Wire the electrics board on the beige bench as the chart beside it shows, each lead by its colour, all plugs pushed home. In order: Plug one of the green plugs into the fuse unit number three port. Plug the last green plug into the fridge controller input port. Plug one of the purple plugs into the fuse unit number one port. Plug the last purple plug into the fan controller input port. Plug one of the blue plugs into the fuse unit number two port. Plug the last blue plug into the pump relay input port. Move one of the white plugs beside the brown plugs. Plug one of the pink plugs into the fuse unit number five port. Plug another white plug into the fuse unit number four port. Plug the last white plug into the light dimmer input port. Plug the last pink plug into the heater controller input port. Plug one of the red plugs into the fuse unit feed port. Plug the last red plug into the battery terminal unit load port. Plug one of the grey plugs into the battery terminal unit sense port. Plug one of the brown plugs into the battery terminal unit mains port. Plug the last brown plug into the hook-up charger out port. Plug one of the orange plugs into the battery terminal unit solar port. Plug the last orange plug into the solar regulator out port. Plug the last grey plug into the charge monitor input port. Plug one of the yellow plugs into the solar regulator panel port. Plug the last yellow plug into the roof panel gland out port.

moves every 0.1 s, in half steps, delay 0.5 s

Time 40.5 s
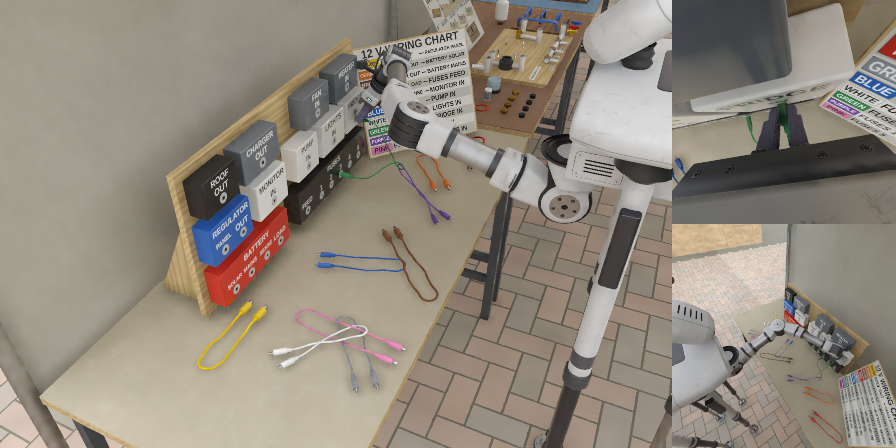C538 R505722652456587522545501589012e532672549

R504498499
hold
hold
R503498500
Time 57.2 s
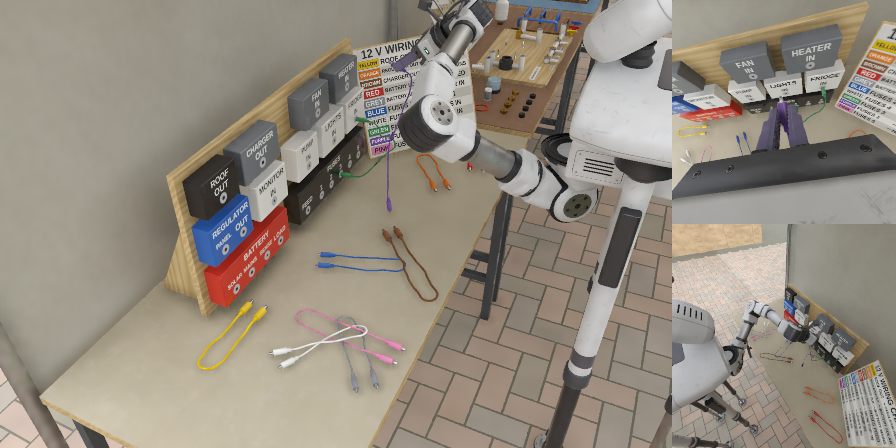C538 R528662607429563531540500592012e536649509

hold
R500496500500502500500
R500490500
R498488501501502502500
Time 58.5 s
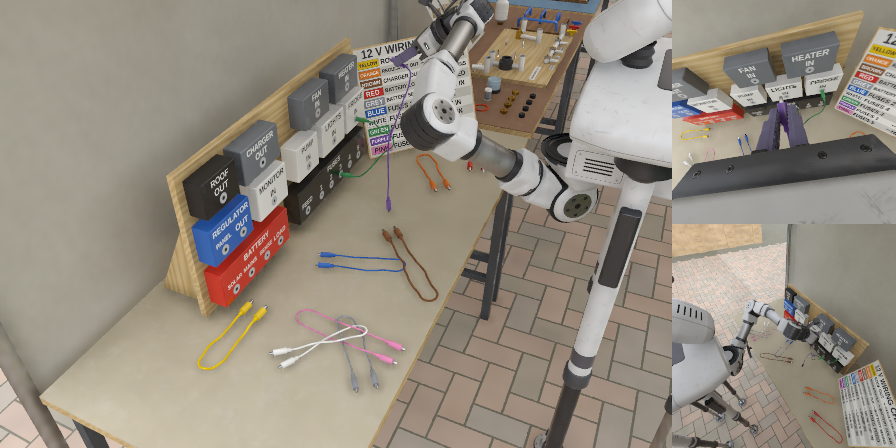C538 R528658607428561532541501591012e537648508

R497488500
R499488498501502502500e495508504
R499486498500502503500
R499486498501500504500
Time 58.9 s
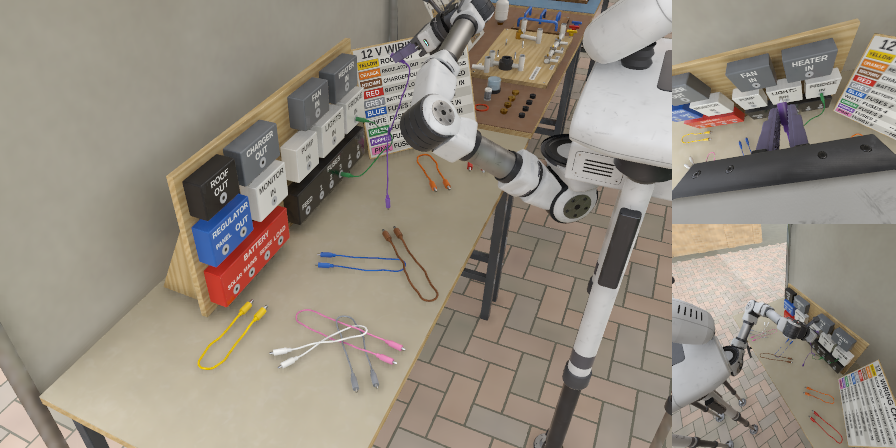C538 R527656607427560533542500591012e536649509

R499486498
R500488500501502502500
R498488501501502502500
R497486500
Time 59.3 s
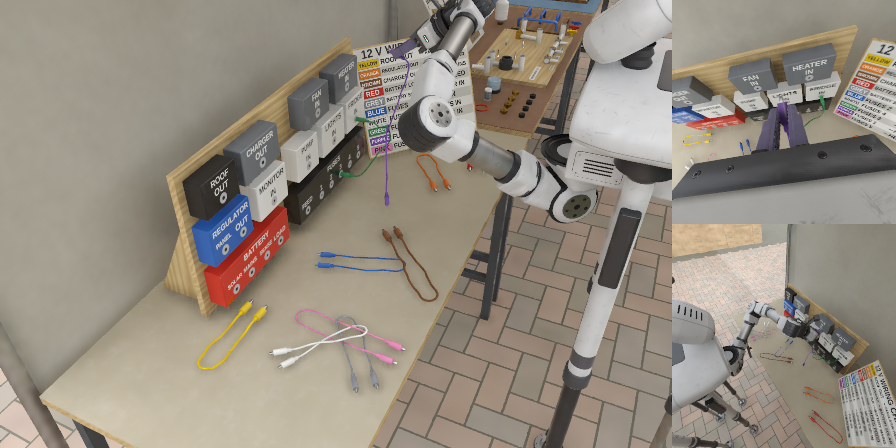C538 R527653607427559534543500590012e535650510

R499486498501500502500
R499488498
R500488500501502502500
R500488500500502503500
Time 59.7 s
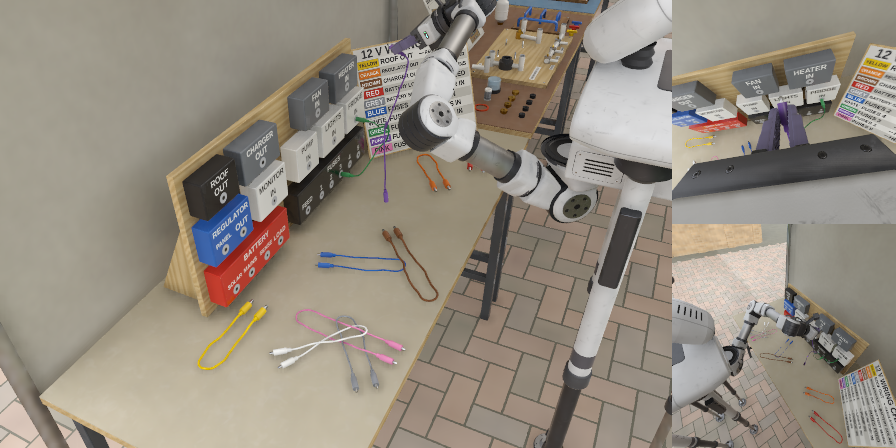C538 R527650607426557535543500590012e536650510

R500486500
R500486500501500502500
R500488500502500503500
R499488498
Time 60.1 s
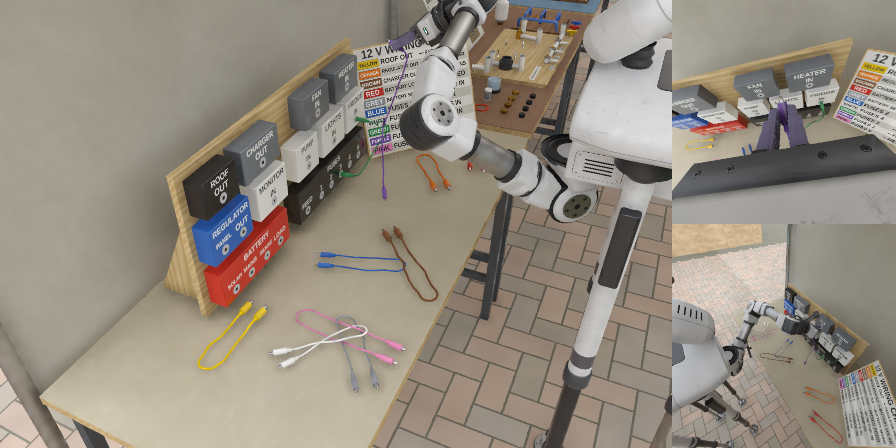C538 R526648607425556536543500590012e536649509

R499486498501502502500
R500486500501502502500
R500488500e498502504
R500488500501502502500
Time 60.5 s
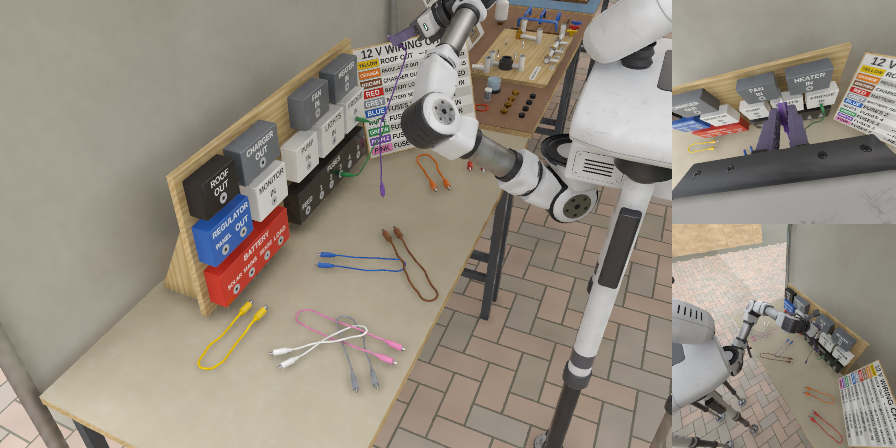C538 R526645607425555537544500590012e537648509

R500488500
R499486498501500502500
R500486497501500504500
R502488499
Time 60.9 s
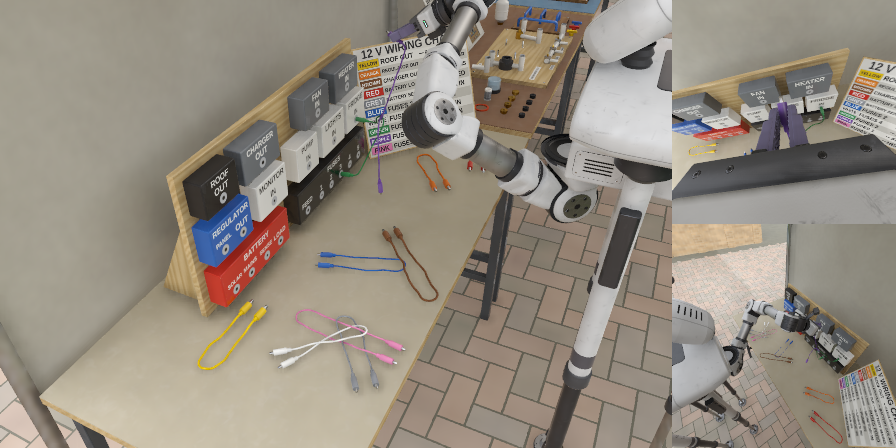C538 R526642607424553538545500590012e537647509

R500488500501502502500
R500488500
R499488498501500502500
R502486499
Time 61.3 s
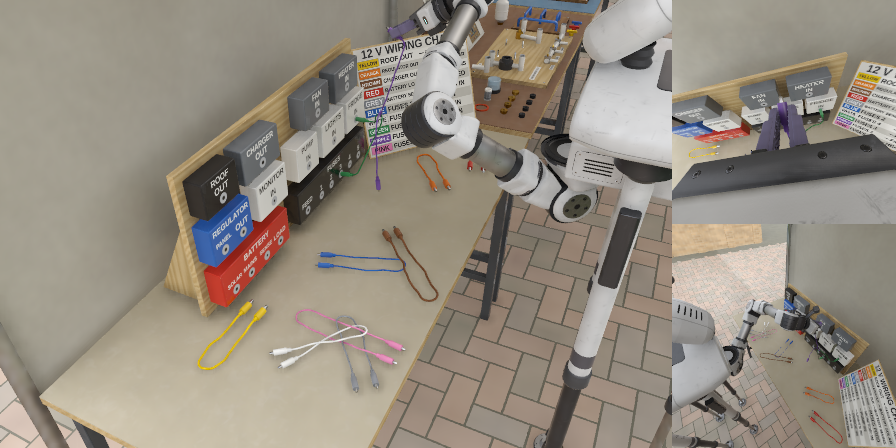C538 R525640607424552539545500589012e537647509

R502486499501502502500
R502486499501502502500
R500486497
R500486497501500502500
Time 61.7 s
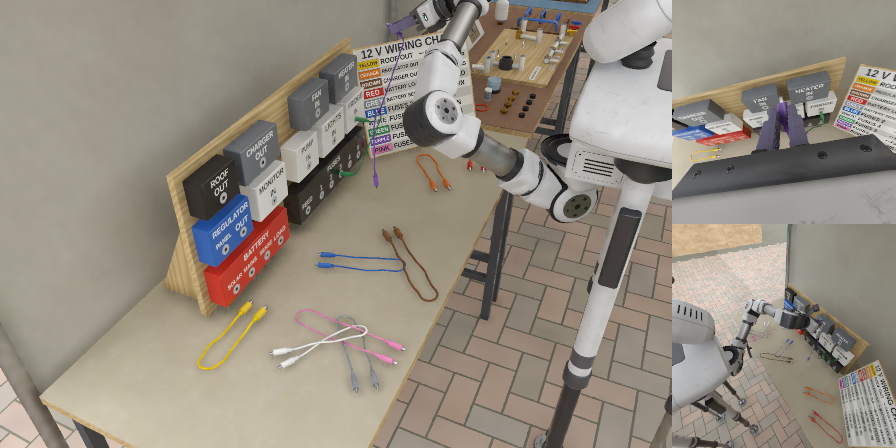C538 R525638607423550540546500589012e538647509

R502500499500500500500
hold
hold
hold
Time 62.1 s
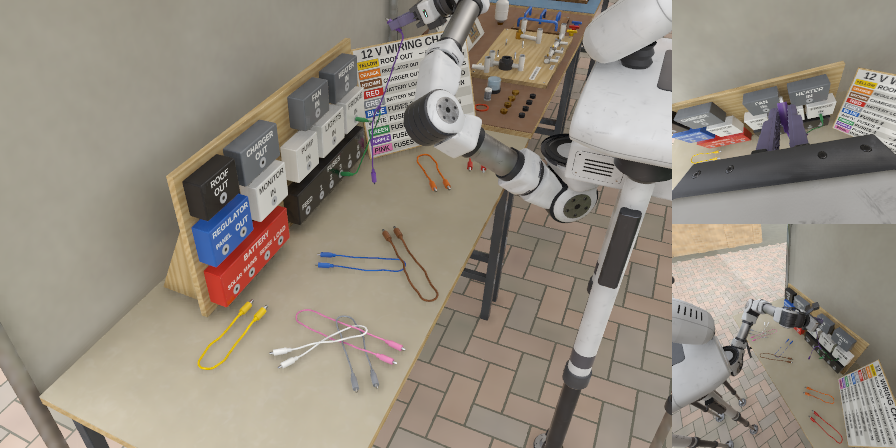C538 R525635607423549541547500588012e538646508

hold
hold
hold
hold
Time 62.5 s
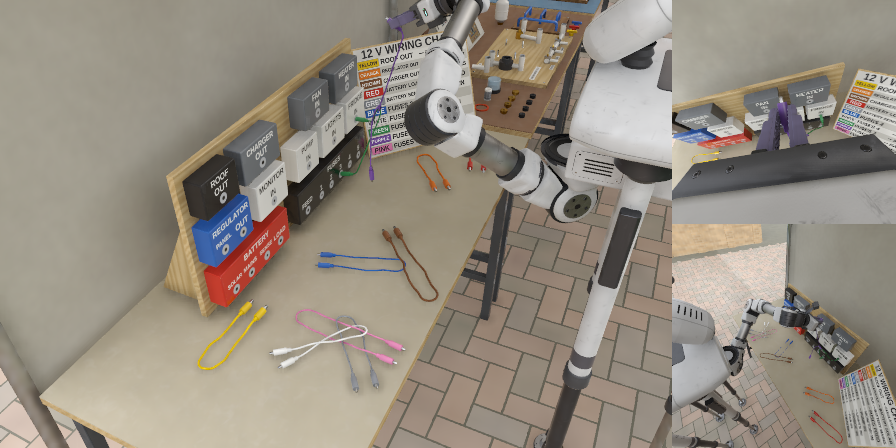C538 R525635607423548541547500589012e539646508

hold
hold
hold
hold
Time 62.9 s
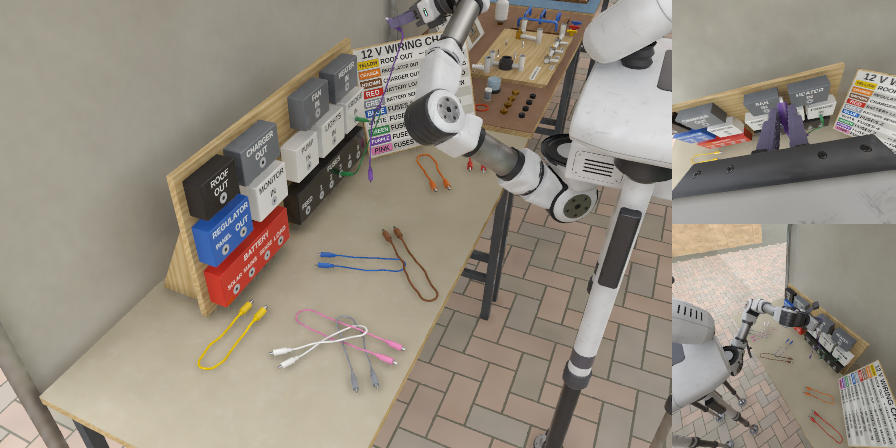C538 R525635607423549541547500589012e539646508

hold
hold
hold
hold
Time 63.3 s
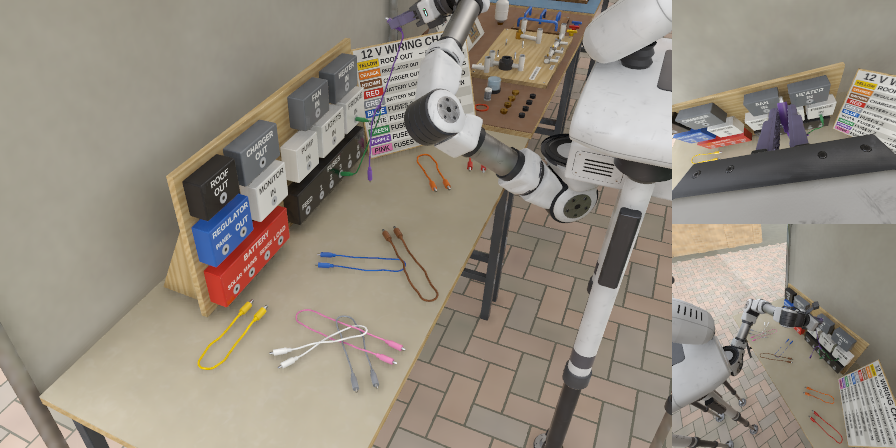C538 R525635607423549541547500589012e539646508

hold
hold
hold
hold
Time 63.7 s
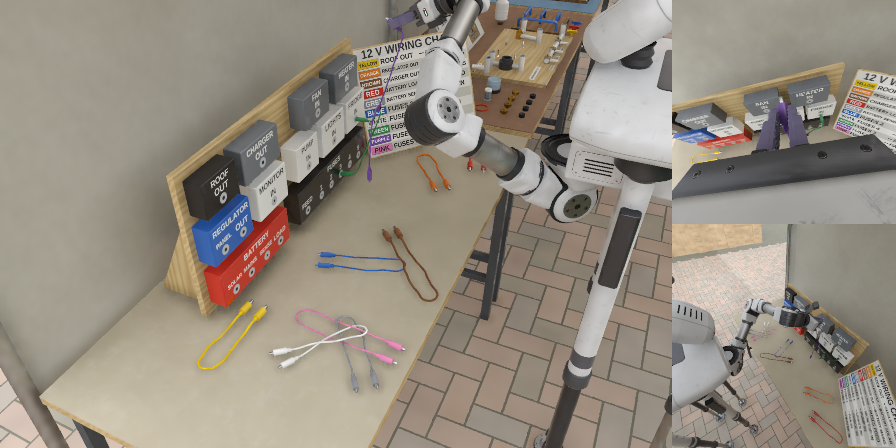C538 R525635607423549541547500589012e539646508

hold
hold
hold
hold
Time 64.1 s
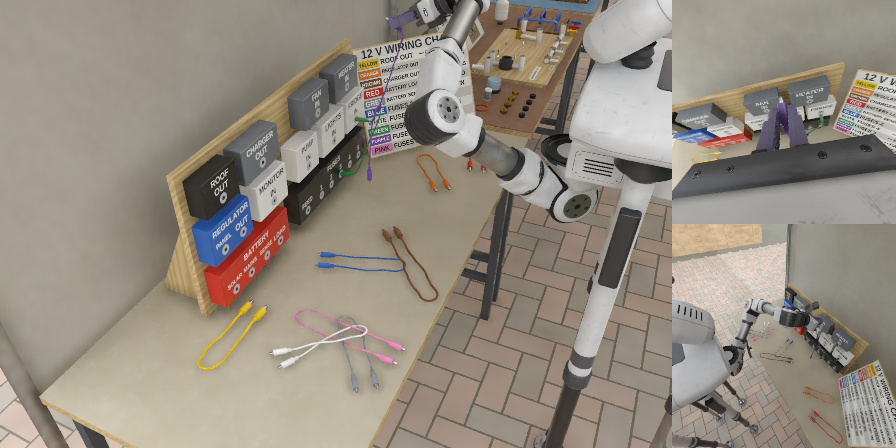C538 R525635607423549541547500589012e539646508

hold
hold
hold
hold
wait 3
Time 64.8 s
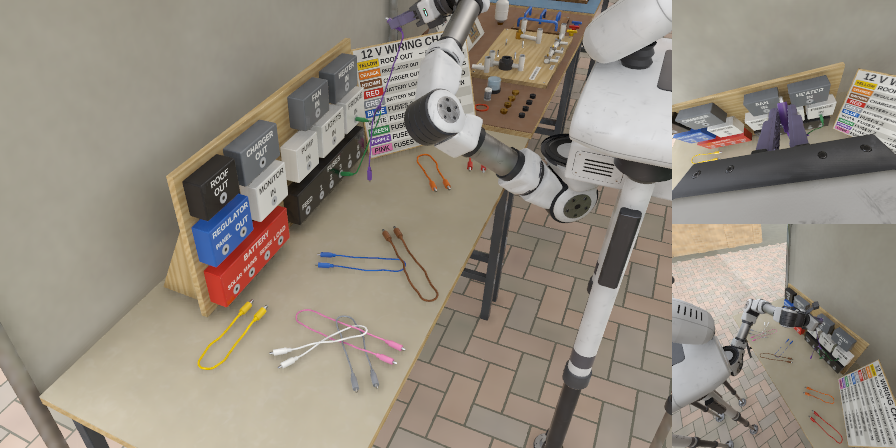C538 R525635607423549541547500589012e539646508

hold
hold
hold
hold
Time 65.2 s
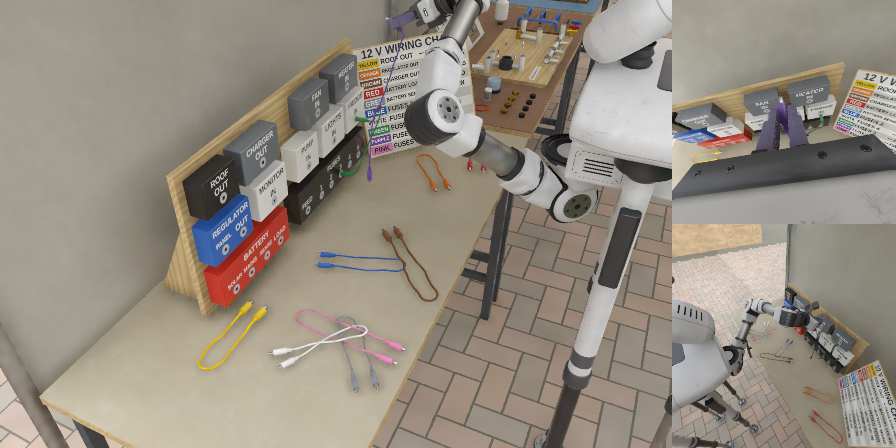C538 R525635607423549541547500589012e539646508

hold
hold
hold
hold
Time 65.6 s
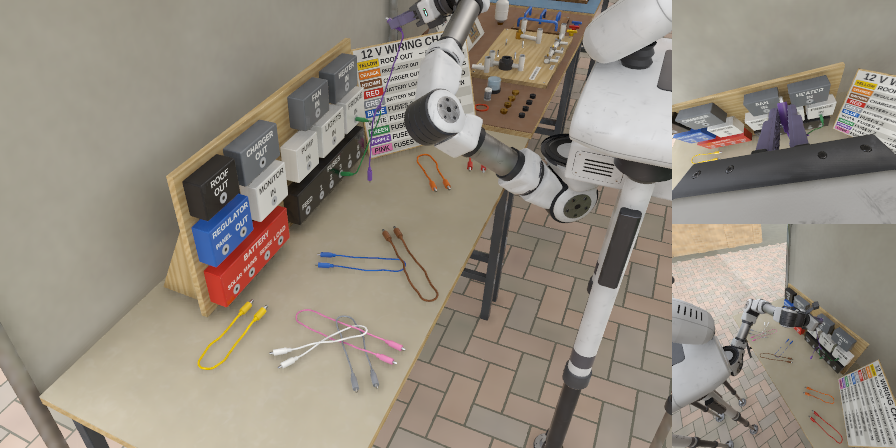C538 R525635607423549541547500589012e539646508

hold
hold
hold
hold
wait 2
